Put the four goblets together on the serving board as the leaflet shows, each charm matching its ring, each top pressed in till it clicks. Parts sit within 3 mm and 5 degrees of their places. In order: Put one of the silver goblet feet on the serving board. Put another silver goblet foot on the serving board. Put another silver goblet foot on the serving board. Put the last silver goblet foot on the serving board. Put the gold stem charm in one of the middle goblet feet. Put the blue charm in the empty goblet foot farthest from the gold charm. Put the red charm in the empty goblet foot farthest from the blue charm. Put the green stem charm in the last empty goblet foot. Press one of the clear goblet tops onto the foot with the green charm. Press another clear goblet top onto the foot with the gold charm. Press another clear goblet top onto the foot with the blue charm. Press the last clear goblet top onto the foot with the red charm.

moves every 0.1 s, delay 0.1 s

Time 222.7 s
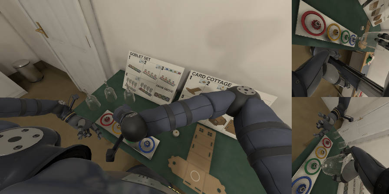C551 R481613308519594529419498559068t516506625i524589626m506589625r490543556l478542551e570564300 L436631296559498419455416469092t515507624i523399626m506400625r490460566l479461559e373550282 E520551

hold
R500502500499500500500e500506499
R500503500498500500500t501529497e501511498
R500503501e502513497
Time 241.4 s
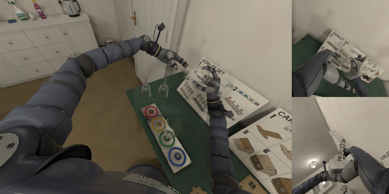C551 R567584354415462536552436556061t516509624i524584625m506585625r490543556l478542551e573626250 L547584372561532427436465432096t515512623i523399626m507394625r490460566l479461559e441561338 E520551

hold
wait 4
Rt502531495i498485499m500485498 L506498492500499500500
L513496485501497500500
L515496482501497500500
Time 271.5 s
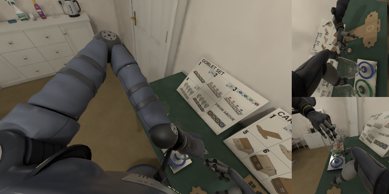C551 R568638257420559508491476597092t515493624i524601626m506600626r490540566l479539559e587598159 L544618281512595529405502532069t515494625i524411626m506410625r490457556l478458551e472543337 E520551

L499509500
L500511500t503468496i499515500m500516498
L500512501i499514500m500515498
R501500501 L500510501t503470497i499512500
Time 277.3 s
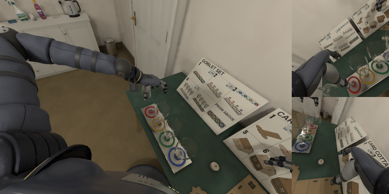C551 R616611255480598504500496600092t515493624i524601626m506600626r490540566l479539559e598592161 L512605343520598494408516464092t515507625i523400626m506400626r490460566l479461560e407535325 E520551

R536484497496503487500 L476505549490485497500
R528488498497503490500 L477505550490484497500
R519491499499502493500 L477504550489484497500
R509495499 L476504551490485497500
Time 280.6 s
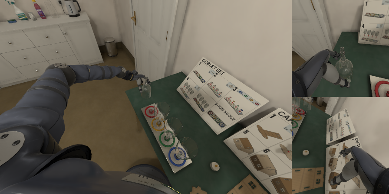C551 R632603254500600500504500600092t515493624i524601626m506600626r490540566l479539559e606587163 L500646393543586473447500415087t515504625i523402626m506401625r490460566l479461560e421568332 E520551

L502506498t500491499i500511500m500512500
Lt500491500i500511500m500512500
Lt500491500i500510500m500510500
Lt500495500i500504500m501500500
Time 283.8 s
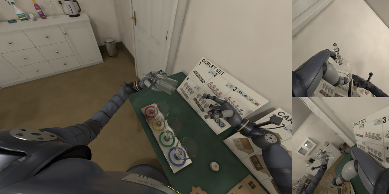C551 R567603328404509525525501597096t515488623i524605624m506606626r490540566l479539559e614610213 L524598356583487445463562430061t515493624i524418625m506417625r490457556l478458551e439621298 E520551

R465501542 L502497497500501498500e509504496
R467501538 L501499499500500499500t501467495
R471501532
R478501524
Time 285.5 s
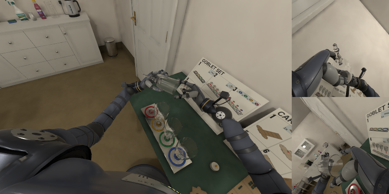C551 R542602350405509529529501596096t515488623i524605624m506606626r490540566l479539559e607614239 L524597356582485445464562430061t515493624i523418625m506417625r490457556l478458551e442622297 E520551

R490497503t500509501i500493501m500492500
R494498502t500512500i500488500m500489500
R496499501i500489500m500489500
R497499500t500509500i500490500m500489500
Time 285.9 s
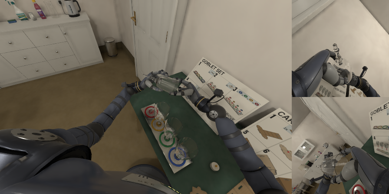C551 R537600351405509530530501595082t515499625i524595626m506597626r490540566l479539559e604616241 L524597356582485445464562430061t515493624i523418625m506417625r490457556l478458551e442622297 E520551

Ri500499500m500497499
Rt501521500i499492501m500492499r500500498l500500498
Rt501536496i499485500m500485498r500500497
R500500500t502538494i499481499m500482497r500500497l500500497
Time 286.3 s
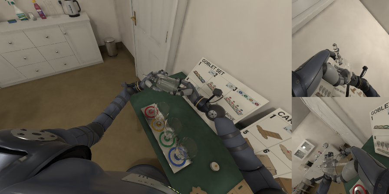C551 R536600351405509530530501595071t515505625i524590626m506591625r490540565l479539559e603616241 L524597356582485445464562430061t515493624i523418625m506417625r490457556l478458551e442622297 E520551

Rt502538493i499479498m500479497r500500497
Rr500500497l501501498 Lt501476498i499511499m500512498
Rr500500497l501501498 L499500500t500492500i500504500m500504500
Rr500501497l500501498 L497500501t500501500i500499500m500499500
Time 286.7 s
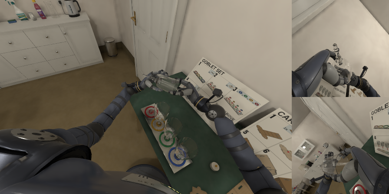C551 R536600351405509529530501595068t515507625i524589625m506591625r490540561l479540555e603616241 L524597356582485445464562430061t515493624i523418625m506417625r490457556l478458551e442622297 E520551

R502500499 L493501503t500502500i500498500m500498500
R506501498t503535494i498481499m500481497r500501497l500500498 L488501507t501503500i500497500m500497500
R511503496t503534495i498482499l500501498 L479503515t500504500i500496500m500496500
R515505495t503532496m500482498r500501498 L472504520t500509500i500488500m500489500r500502504l501502502e499494509
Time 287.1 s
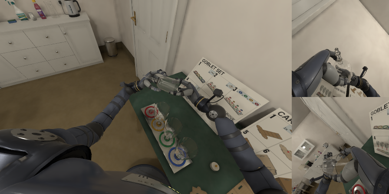C551 R538600351405509530530501595068t515506625i524589625m506591625r490541558l479541553e604616241 L522598357582485445464562430066t515496624i524415625m506414626r490457556l478458551e441622297 E520551

R516505494500500498500t502531496i498483500m500483498l500501499 L473504519t500511500i500486500m500487500r500501503l501502506e501494509
R512504494499500496500t502530496i499484500r500501499 L477505515501501501500t500507500r500502507l500501504e497493510
R501502496497499492500m500484498r500501499e509493501 L478509513504501505500r500501504l500501502e491490514
R491500499496499488500i499483499m500483498e503495508 L478513512508501509500r500500504l500500502e487486517
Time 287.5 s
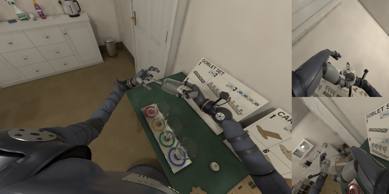C551 R544603349405512530530501595069t515506624i524589626m506591625r490542556l478542551e609613237 L510600365582486444463562431092t515507624i524401625m506401626r490459560l478460555e439619302 E520551

R486499501496499484500t502531496e497499513 L479517511511501512500r500500502
R485498501495500483500e494500516 L481519510512501514500r500500502
R486498500495500483500 L484519508512502515500r500500502l500500502
R486497500495500483500 L486518507512502515500r500500502
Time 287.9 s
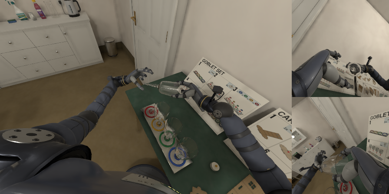C551 R539603348410534527529501596069t515506624i524589625m506591625r490543556l478542551e609611242 L501608370582508443452564440092t515507624i524400625m506400626r490459564l478460557e434612309 E520551

R487497501495500482500t502530497i498484500m500484498 L487519506512501514500r500501501
R486497502495499482500 L487519506512501514500l501500501
R486498502495499483500 L487519507512502515500
R486498501495499483500t502532496i499483499m500483498 L487519507512502515500
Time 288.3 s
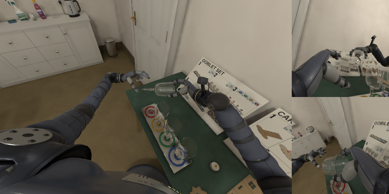C551 R533603349422558524529500596069t515506625i523589626m506591625r490543556l478542551e606609253 L495617372575536445437561453092t515507624i524400625m506400626r490460566l478461559e430606314 E520551

R487498500495500483500t502535494i499481499m500481497 L488519506512501513500
R486497501495500482500t502537494i499480499m500480497 L489518506510501511500
R486498501495499482500 L491515505507501509500
R486499501495499483500t502536494i499481499m500481497 L493511504505501506500
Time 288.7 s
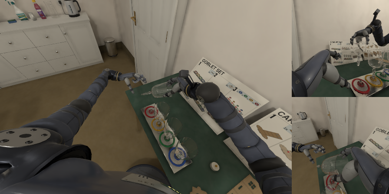C551 R528603349440578518528499596068t515506625i524589626m505590625r490543556l478542551e602603266 L489627376565559451424554464092t515507624i524400625m506400626r490460566l479461560e428602317 E520551

R486500501495499483500 L496508502503500504500
R487500501495500482500 L498504501502500502500
R486500501495500482500t502534495i498482499m500482497
R485500502495499483500e479478527
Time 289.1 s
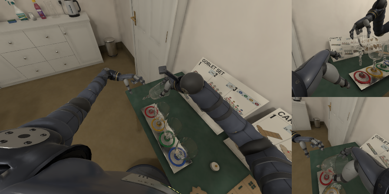C551 R522604349467594511527499596068t515506625i524589626m505590625r490543556l478542551e592594281 L486631377560565454420551468092t515507624i524400625m506400626r490460566l479461560e427601318 E520551

R485501501494499483500t502533495e478478525
R486503500494500483500t501532495i499483499e476479523
R485504500495500483500m501483498e476476521
R486505501495499483500e477472520
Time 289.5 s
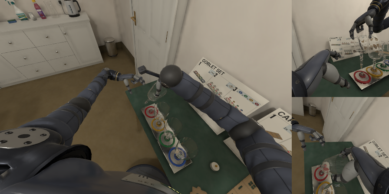C551 R517605349492600503527500596068t515506624i524589626m505590625r490543556l478542551e582584291 L487631377560565454420551468092t515507624i524400625m506400626r490460566l479461560e427600318 E520551

R486508501495499483500e476471519
R488510501495500483500t502530496i498484499m500484498e475473517
R490510501496500484500t502529497i498485500e476475513
R493509501497499487500t502528497m500485498e479479509
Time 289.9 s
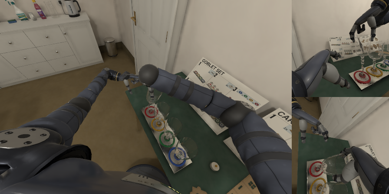C551 R512609349518598495526500597069t515506624i524589625m506590625r490543556l478542551e571572298 L487631377560565454420551468092t515507624i524400625m506400626r490460566l479461560e427601318 E520551

R496508500497499490500e484485506
R498506499498500493500t501528497e489489504
R499504500499500496500e494492503
Rt501530496m500484498e498493502
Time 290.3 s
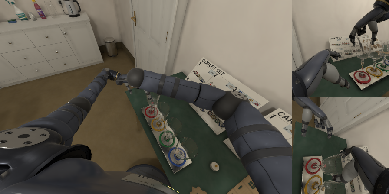C551 R511612349531595492525500597069t516506624i524589626m506590625r490543556l478542551e566568300 L487631377560565454420551468092t515507624i524400625m506400626r490460566l479461560e428601318 E520551

hold
hold
hold
hold
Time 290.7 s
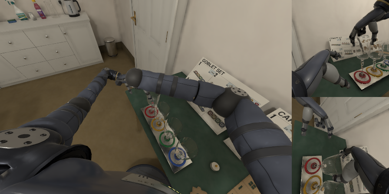C551 R511612349532594492525499597069t515506624i524589626m506590625r490543556l478542551e565565301 L487631377560565454420551468092t515507624i524400625m506400626r490460566l479461560e427601318 E520551

R501500499501500501500
R501500499502500503500
R501501499
R501501500
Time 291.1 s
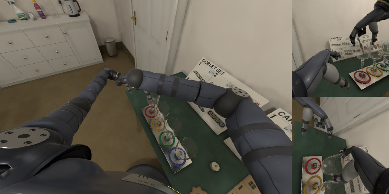C551 R511612349530595494525498597069t515506624i524589626m506590625r490543556l478542551e567566300 L487631377560565454420551468092t515507624i524400625m506400626r490460566l479461560e427601318 E520551

R500501500
hold
hold
hold
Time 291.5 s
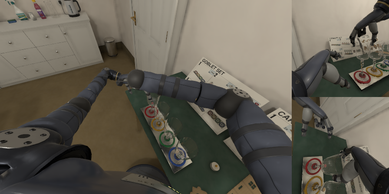C551 R512613349530595494525498597069t515506624i524589626m506590625r490543556l478542551e567566300 L487631377560565454420551468092t515507624i524400625m506400626r490460566l479461560e427601318 E520551

R500500501
R499501502
R499504501
R500506500
R501506500
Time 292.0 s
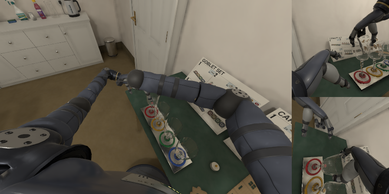C551 R511614350530595494525498597069t515506624i524589626m506590625r490543556l478542551e567567300 L487631377560565454420551468092t515507624i524400625m506400626r490460566l479461560e427601318 E520551

R501506499
hold
hold
R500500500
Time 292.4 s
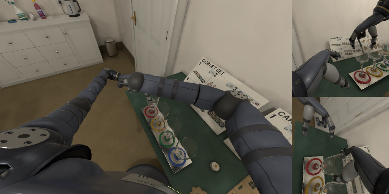C551 R511616350530595494525498597069t515506624i524589626m506590625r490543556l478542551e567568300 L487631377560565454420551468092t515507624i524400625m506400626r490460566l479461560e427601318 E520551

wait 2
R500503500
R499507499
R499508499
R500508500
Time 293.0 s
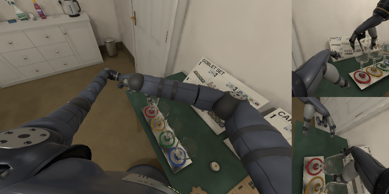C551 R511618350530595494525498597069t515506624i524589626m506590625r490543556l478542551e566569300 L487631377560565454420551468092t515507624i524400625m506400626r490460566l479461560e427601318 E520551

R501509500
R501511499
L501501501
R502511500
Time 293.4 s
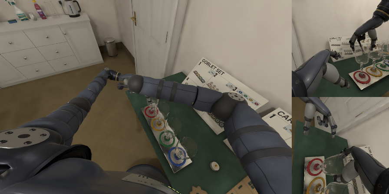C551 R511619350530595495525497597068t514506624i523589626m505590625r490543556l478542551e566570300 L487630377560565454420551468092t515507624i524400625m506400626r490460566l479461560e428601319 E520551

Rt503528497i500486499m501485498
hold
Rt503525498i500488500m500487499
Rt502518499i499491500m499491499
